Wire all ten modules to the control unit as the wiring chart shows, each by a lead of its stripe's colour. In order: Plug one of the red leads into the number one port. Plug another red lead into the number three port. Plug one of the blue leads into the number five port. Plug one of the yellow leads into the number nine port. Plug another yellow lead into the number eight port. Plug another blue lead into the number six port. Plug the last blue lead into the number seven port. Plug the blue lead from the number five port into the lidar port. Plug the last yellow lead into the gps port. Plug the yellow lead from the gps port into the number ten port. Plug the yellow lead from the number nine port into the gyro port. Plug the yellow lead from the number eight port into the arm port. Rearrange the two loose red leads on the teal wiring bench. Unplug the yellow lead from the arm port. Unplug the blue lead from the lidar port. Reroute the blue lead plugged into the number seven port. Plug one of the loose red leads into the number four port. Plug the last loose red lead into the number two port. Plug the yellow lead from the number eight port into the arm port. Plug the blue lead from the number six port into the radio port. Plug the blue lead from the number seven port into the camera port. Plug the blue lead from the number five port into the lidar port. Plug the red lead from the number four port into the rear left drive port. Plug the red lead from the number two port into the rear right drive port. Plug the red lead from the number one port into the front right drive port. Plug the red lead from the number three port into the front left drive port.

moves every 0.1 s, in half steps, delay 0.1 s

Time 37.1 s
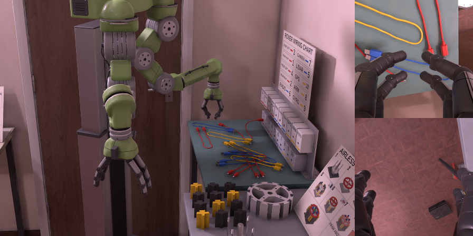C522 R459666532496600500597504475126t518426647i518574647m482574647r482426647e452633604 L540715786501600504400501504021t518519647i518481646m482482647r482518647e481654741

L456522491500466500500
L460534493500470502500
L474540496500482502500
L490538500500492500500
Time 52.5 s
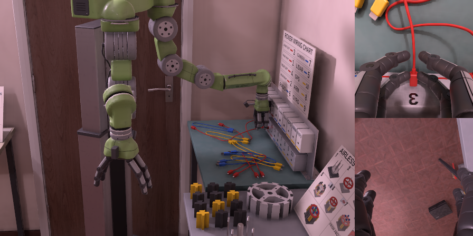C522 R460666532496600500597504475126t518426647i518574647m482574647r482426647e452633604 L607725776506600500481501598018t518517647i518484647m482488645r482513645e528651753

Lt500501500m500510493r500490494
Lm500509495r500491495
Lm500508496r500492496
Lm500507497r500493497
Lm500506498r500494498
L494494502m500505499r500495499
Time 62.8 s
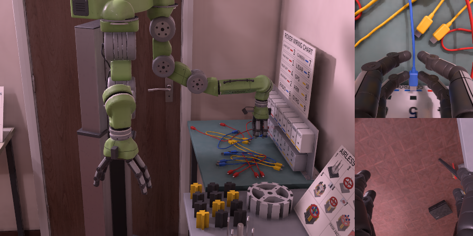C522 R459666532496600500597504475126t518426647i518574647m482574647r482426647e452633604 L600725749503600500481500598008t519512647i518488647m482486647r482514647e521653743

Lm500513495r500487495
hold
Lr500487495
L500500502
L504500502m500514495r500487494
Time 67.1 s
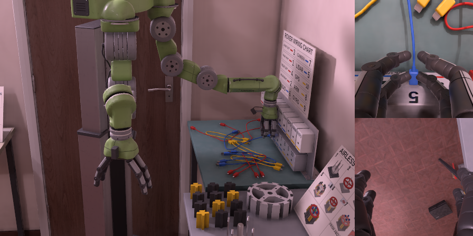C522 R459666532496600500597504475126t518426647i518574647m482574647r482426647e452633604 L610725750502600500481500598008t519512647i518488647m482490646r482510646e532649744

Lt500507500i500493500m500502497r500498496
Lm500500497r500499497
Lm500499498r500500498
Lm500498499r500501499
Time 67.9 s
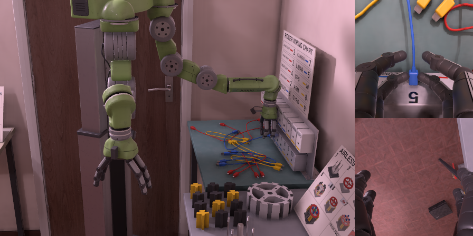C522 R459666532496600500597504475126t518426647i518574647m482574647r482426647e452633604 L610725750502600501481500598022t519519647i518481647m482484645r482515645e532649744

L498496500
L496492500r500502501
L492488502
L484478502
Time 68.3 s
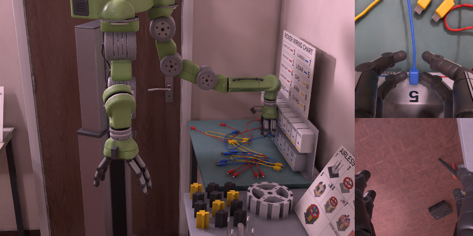C522 R459666532496600500597504475126t518426647i518574647m482574647r482426647e452633604 L609723750502600501482500598022t519519647i518481647m482482646r482519646e531649743

L470462501
L458448491500502500500e462506495
L447442473500506502500e456506489
L451450451500512502500
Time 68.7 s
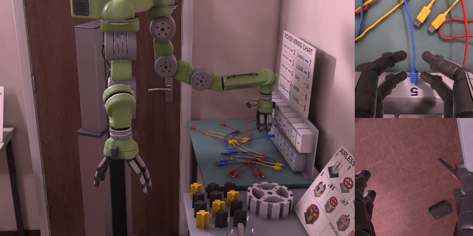C522 R459666532496600500597504475126t518426647i518574647m482574647r482426647e452633604 L602714747502600501483500599022t519519647i518481647m482482646r482519646e523650742

L469470427500522500500
L486488410500528500500
L496498404498530502500
L498504402498530502500
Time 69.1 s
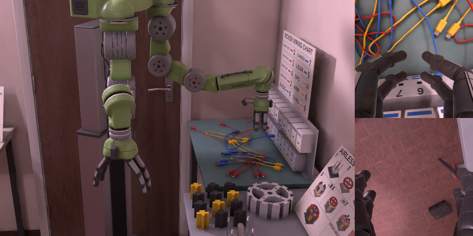C522 R459667532496600500597504475126t518426647i518574647m482574647r482426647e452633604 L598710729503600501501499600022t519519647i518481647m482482646r482519646e520650736

L500504402498530500500
L504504404498528498500
L512508410498526498500
L526516415498524500500
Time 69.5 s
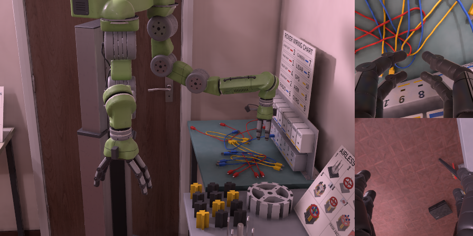C522 R459667532496600500597504475126t518426647i518574647m482574647r482426647e452633604 L601711708503600500522499597022t519519647i518481647m482482646r482519646e524648728

L541526425498520500500
L543536441498516498500
L529546463498510498500
L516548484
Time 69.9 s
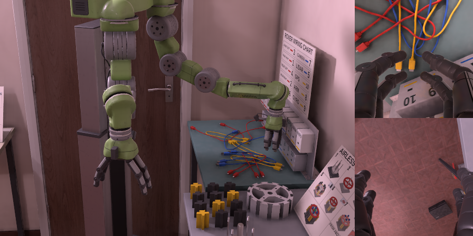C522 R460667532496600500597504475126t518426647i518574647m482574647r482426647e452633604 L608718695502600499533500594022t519519647i518481647m482482646r482519646e532645722

L504542496
L500534502
L498526504
L498518504
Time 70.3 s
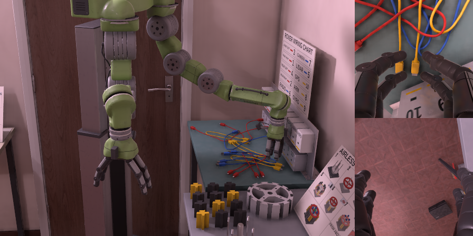C522 R459666532496600500597504475126t518426647i518574647m482574647r482426647e452633604 L609727693502600499534500594022t519519647i518481647m482482646r482519646e536646720

L498512504
L500506504
hold
hold
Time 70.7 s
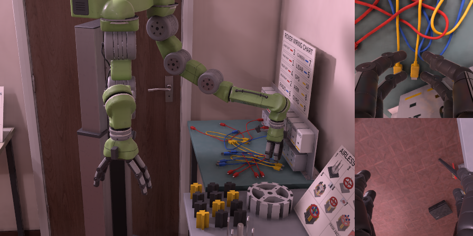C522 R459667532496600500597504475126t518426647i518574647m482574647r482426647e452633604 L610729693503600499534500594022t519519647i518481647m482482646r482519646e536646720

L498498502
hold
L498500502500502500500
hold
L500502504500502500500
L502504504500504500500
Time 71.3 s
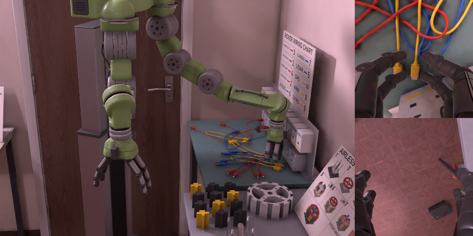C522 R459667532496600500597504475126t518426647i518574647m482574647r482426647e452633604 L610729693503600499535500594022t519519647i518481647m482482646r482519646e536646720

L502506506500506500500
L502508506500506500500
L502510504498506500500
L502510502
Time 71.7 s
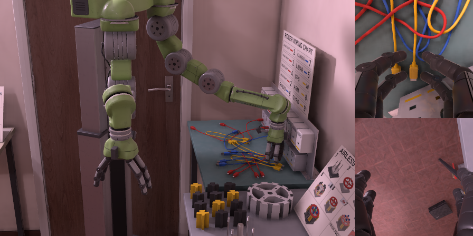C522 R459667532496600500597504475126t518426647i518574647m482574647r482426647e452633604 L610730693502600499538500592022t519519647i518481647m482482646r482519646e537646720

L500510502
L500510502500500498500
L498510504
L498508502
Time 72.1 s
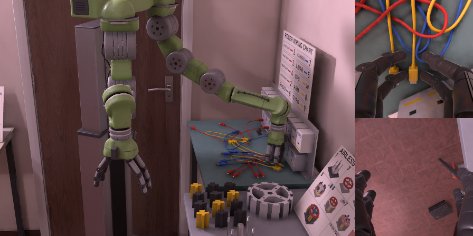C522 R459667532496600500597504475126t518426647i518574647m482574647r482426647e452633604 L611733693503600498539500592022t519519647i518481647m482482646r482519646e538646719

L496508504
L494506504m500498501
L492506506m500497501
L490504504m500496502
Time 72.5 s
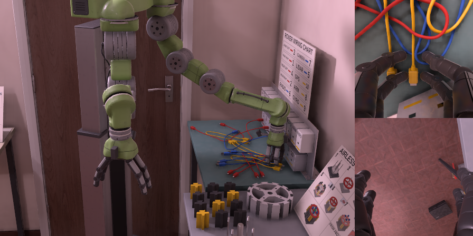C522 R459667532496600500597504475126t518426647i518574647m482574647r482426647e452633604 L611734694503600498539500592022t519519647i518481647m482484645r482519646e538646720

L492502504m500498501
L492502506
Lm500500499
Lt500499500i500499500
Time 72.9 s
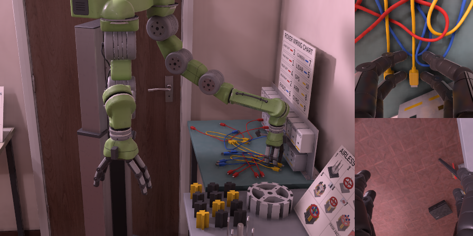C522 R459667532496600500597504475126t518426647i518574647m482574647r482426647e452633604 L610734694503600498539500592021t518519646i518482646m482481647r482519646e536647720

hold
Li500498500
hold
Lt500495500i500504500m500503500r500496500
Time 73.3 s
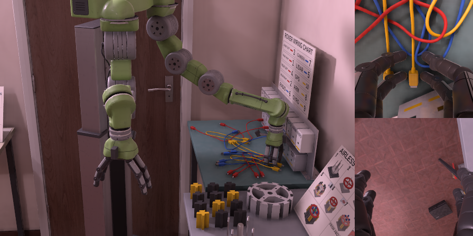C522 R459667532496600500597504475126t518426647i518574647m482574647r482426647e452633604 L610734694503600498540500592021t518519646i518481646m482481646r482519646e536647720

L496500502500496500500
L494500502500494500500t500495500m500503501r500496500
Lt500495500i500505500m500503501r500496500
Li500505500m500504500
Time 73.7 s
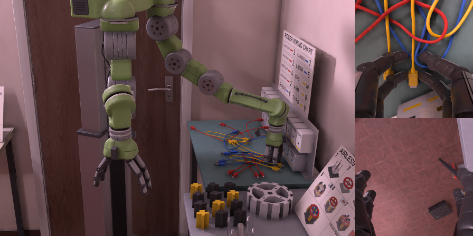C522 R459667532496600500597504475126t518426647i518574647m482574647r482426647e452633604 L610734694503600499538500593017t518516647i518483647m482484646r482515646e536647720

Lt500493497i500508497m500507497r500493497
L498498502t500481491i500525488m500524489r500476489
L498488502t500474486i500536480m500534481r500466480
L500476502t500479489i500530484m500531483r500469483
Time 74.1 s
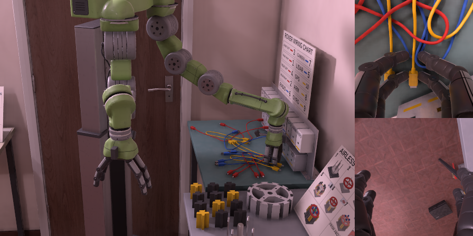C522 R459667532496600500597504475126t518426647i518574647m482574647r482426647e452633604 L609734694503600499537500593007t518511646i518488645m482486646r482513646e536647720

L498472502t500485493i500522489m500528486r500473486
L498476502t500492496i500512494m500519492r500482492
Lt500492497i500511495m500518493r500483493
Lt500493497i500510495m500516493r500484493
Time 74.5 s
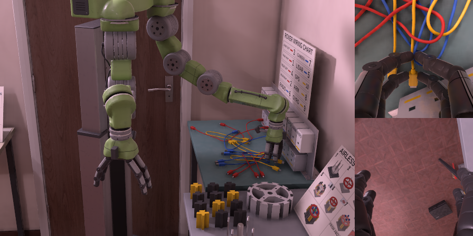C522 R459667532496600500597504475126t518426647i518574647m482574647r482426647e452633604 L609729694503600499537500593000t519508645i518492644m482486646r482512646e535647721

Li500509496m500515494r500485494
Lt500494498i500508497m500514495r500487495
Lt500495498i500507497m500513495r500488495
Lm500512495
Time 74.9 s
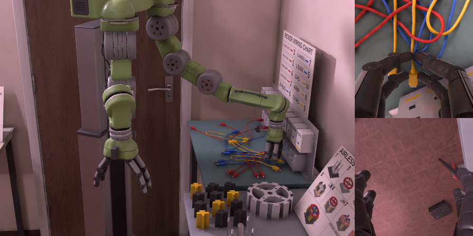C522 R459667532496600500597504475126t518426647i518574647m482574647r482426647e452633604 L609729694503600499537500593001t519508645i518491645m482486646r482513646e535647721

Lt500497499i500505498m500510497r500490497
Lt500498500i500503499m500508498r500492498
Lt500499500i500502499m500507498r500493498
hold
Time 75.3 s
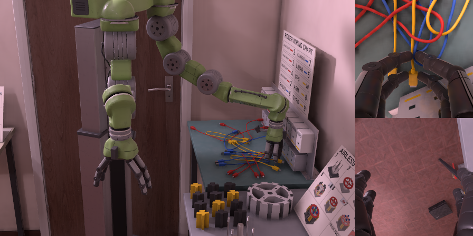C522 R459667532496600500597504475126t518426647i518574647m482574647r482426647e452633604 L609729694503600499537500593002t519509646i518491645m482485647r482513647e535647721

Lt500503500i500497501m500503499r500499499
L498498502500498500500t500504501i500497502r500499500
L498496502500496500500i500496501m500504499
L498496504500494500500t500501500i500499500m500505499r500497499
